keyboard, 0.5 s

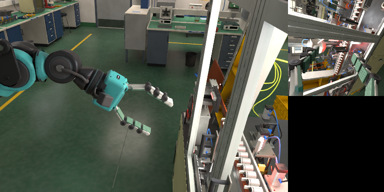R 45 332 498, 87 50 -3, -50 87 1, 91. Camera 1812, 2 48 88, 100 -4 0

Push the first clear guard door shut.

> a36 r4 w4 z25
